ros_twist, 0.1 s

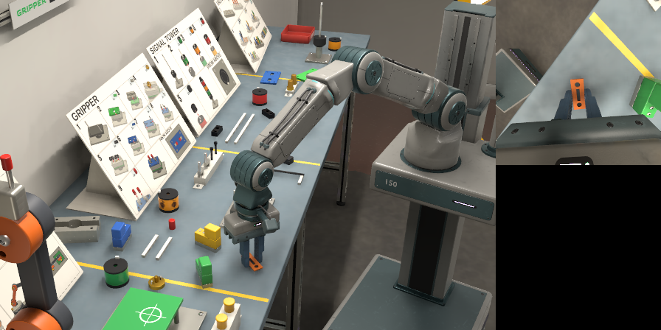R 694 -195 16, 0 0 -100, 87 -49 0, 21. Base. Camera 1646 379 899, -74 -45 -50, -52 85 0

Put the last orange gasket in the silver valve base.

twist: {linear: {x: -0.001, y: 0.000, z: 0.227}, angular: {x: -0.08, y: -0.01, z: -0.35}}
gripper: {position: 0.000}
cmd_vel: {linear: {x: 0.000, y: 0.000}, angular: {z: 0.00}}
